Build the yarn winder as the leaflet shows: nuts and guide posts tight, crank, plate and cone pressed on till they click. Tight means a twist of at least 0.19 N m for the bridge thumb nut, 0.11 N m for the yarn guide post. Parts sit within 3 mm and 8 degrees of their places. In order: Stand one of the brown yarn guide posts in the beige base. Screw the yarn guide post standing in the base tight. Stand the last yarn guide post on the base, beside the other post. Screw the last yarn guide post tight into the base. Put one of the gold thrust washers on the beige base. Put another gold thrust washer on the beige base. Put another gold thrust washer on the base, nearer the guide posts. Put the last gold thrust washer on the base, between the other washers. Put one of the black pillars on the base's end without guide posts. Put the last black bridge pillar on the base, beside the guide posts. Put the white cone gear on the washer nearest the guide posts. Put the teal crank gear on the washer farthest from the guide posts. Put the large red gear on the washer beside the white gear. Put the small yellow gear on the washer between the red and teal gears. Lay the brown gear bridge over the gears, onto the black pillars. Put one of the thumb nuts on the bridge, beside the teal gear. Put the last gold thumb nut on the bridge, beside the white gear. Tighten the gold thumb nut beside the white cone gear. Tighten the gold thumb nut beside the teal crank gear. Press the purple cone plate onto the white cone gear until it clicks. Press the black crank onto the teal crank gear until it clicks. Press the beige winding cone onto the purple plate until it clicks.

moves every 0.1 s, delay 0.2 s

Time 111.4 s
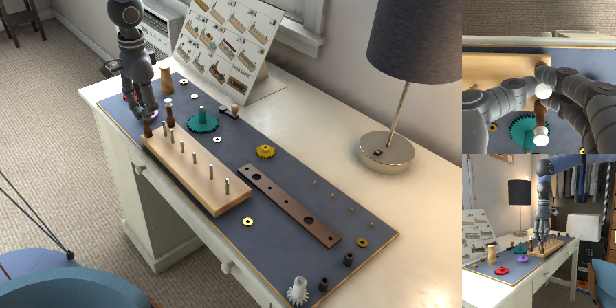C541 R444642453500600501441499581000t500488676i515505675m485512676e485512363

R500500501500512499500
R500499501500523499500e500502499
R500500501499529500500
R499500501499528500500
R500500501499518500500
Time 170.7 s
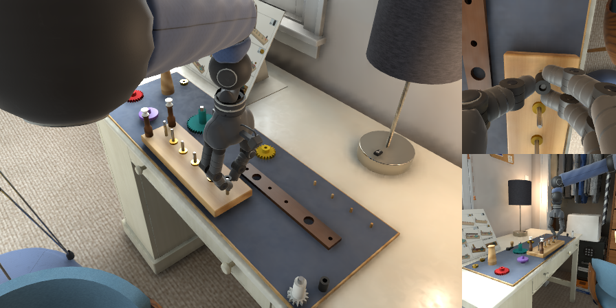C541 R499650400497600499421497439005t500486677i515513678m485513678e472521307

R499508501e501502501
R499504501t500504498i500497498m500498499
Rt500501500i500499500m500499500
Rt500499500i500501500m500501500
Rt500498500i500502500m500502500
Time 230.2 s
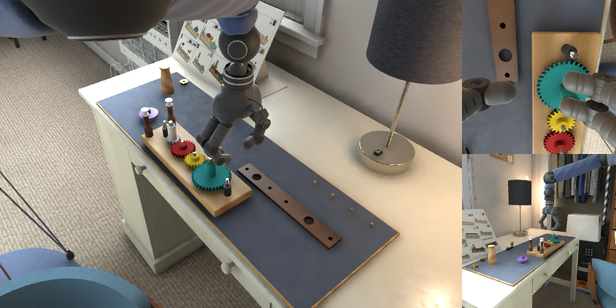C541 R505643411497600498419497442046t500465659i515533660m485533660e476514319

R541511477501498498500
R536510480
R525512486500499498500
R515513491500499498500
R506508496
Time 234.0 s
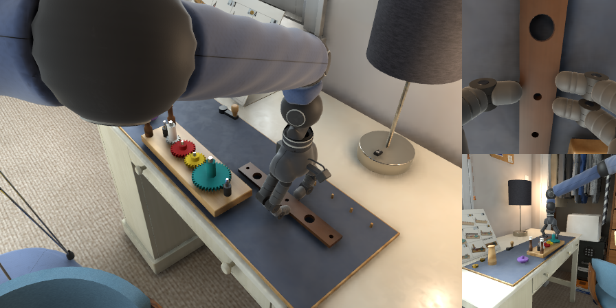C541 R533666396500600500421500438032t500471659i515525659m485526660e477529317

hold
hold
hold
hold
R495488503
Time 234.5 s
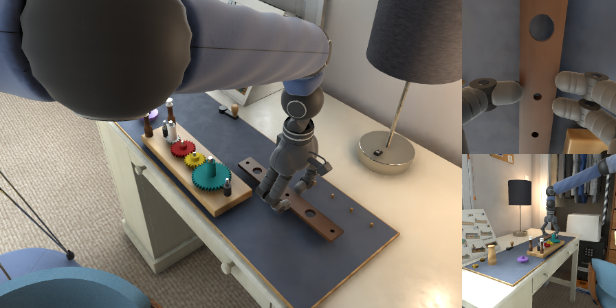C541 R533662396500600500421500438032t500471659i515525659m485525660e477527316

R489478506
R478474511e497488495
R467475516e498489498
R460477521e498491497
R456480523500500501500e499494499
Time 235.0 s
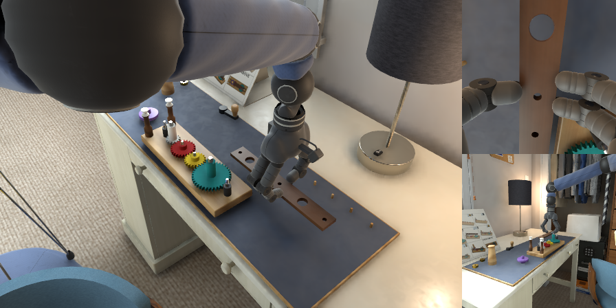C541 R524653400500600501421501438032t500471659i515525659m485525660e475522314

R455482524e500493502
R455482524e501493504
R454482524500500502500e502494506
R455482524e503494508
R456482523e503493508
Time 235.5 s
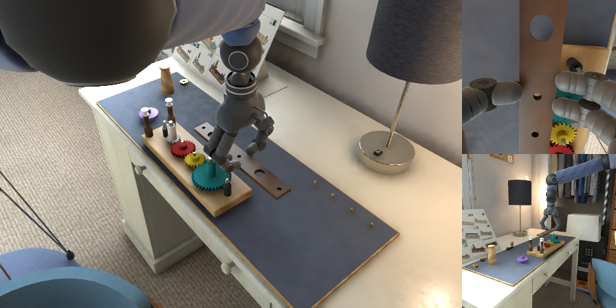C541 R503644411500600501421501438032t500471659i515525659m485525660e475519314

R457485522e504495511
R462493520500500502500e505499513
R469502517e506504512
R481510510e504507506
R491513504e503509503
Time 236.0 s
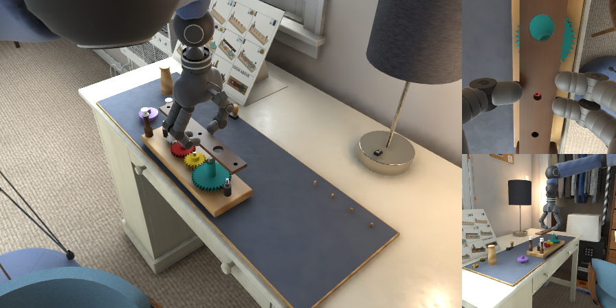C541 R480639423499600501421500439032t500471659i515525659m485525660e477515322

R497509501e501506498
R499501500501500500500
R498499500
Rt500513493i500491497m500491497
R499499501
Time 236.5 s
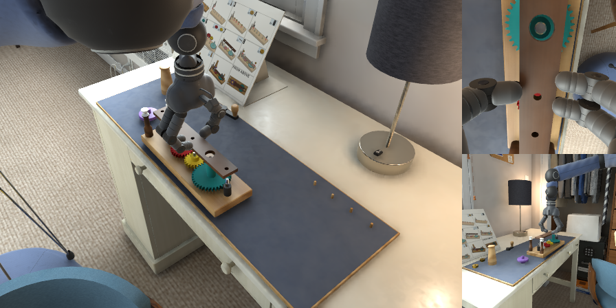C541 R478643424498600502421500439032t500471659i515525659m485525660e478517323

R500502501502500501500
R500504501503500502500
R499505500502500502500
R499505500
R499504500501500500500
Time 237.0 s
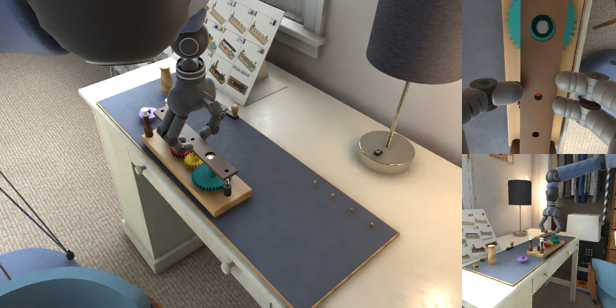C541 R479645424496600504421499439032t500472658i515526660m485526661e478519321

R499502500
R499501501
hold
hold
R498499501
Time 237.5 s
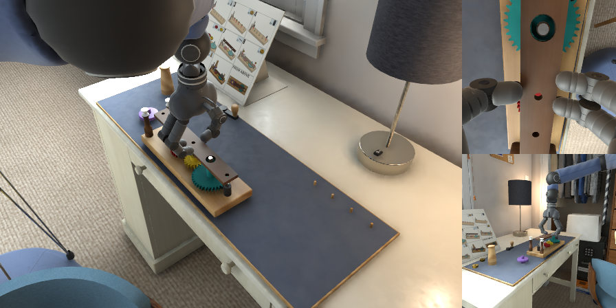C541 R479647424496600505421500439032t500472658i515526660m485526661e478521320

R497499501
R497499500
R497499499
R498499499
R500500499
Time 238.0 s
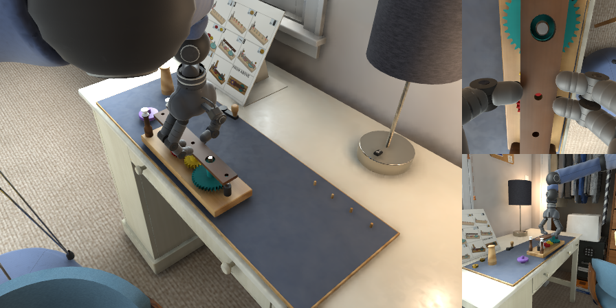C541 R478647424496600505421500439032t500472658i515526660m485526661e478521320

R501500500
R500500501
R499500502499501500500
R499500502
R498500502499500499500
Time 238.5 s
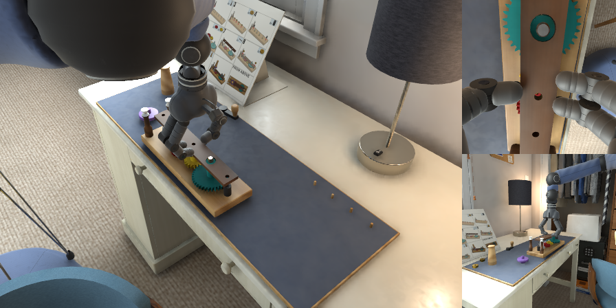C541 R479648424496600505421500439032t500472658i515526660m485526661e478521320

R497499501
R497499500
hold
R498499499
R499499499
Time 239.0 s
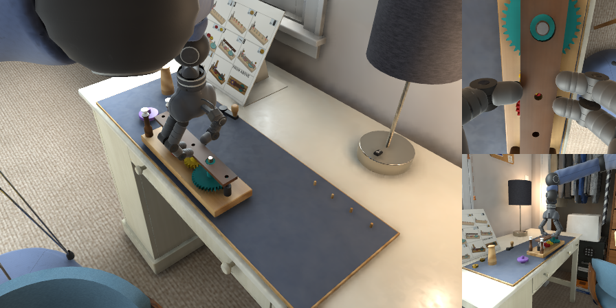C541 R478648424496600504421500439032t500472658i515526660m485526661e478521322

R500499500499500499500
R500499501
R500499502
R499499501499500499500t500511494i500490495m500490495
R498499501
hold
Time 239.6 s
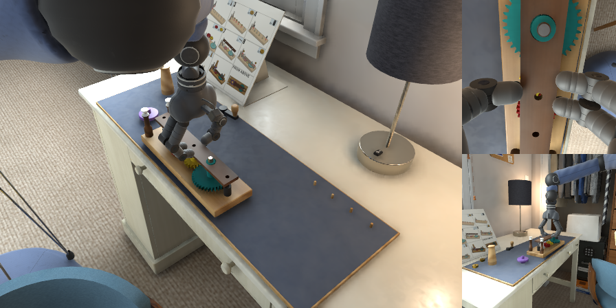C541 R479649424498600503421500439032t500472658i515526660m485526661e479521323

hold
R498498500
hold
R499499501
R499503501
R499506501499500500500
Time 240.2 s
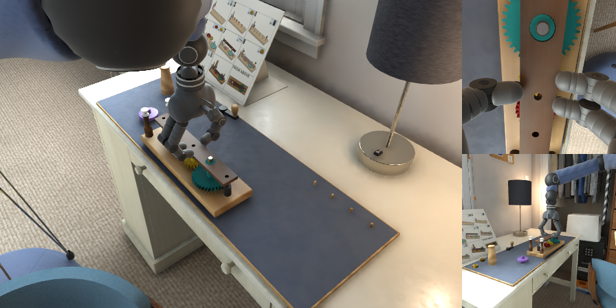C541 R479649424498600502421500439032t500472659i515526660m485526660e479521323

R499509501
R499509501
R498507500
R498507500t500509497i500492498m500492498
Rt500503499i500498500m500498500
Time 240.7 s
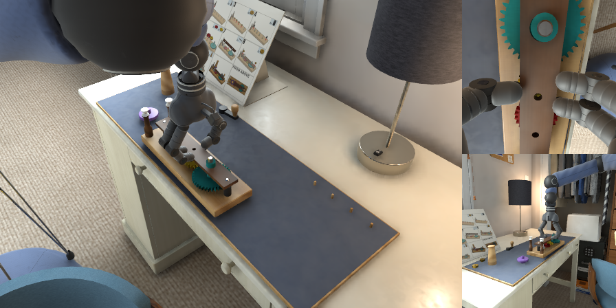C541 R479652425498600501421499439032t500471658i515526659m485526659e480523325

R499507500t500500501i500501501m500501501
Rt500498501i500503501m500503501
Rt500496500i500503500m500503500
Rt500496500i500505501m500505501
Rt500494500i500507501m500507501
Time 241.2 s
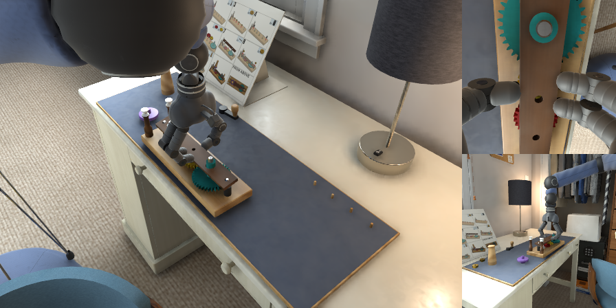C541 R479653425498600501421499439036t500469659i515528659m485528659e480524325

Rt500496500
Rt500498500i500503500
Ri500501500m500501500
hold
hold
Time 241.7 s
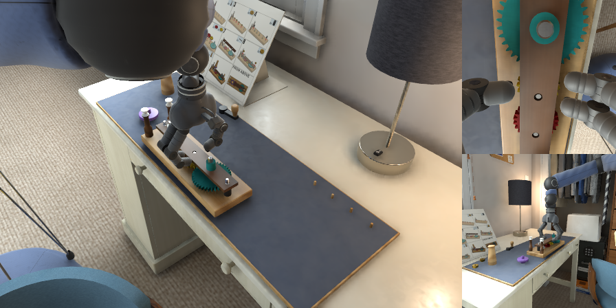C541 R479654425498600502421499439049t500464658i515535660m485535660e480524325

R499490501e499494498
R498480502t500504501i500496501m500495500e498489497
R496471506t500505501i500495501e498484499
R495466513t500504500i500495500m500495500
R491467527i500499500m500499500
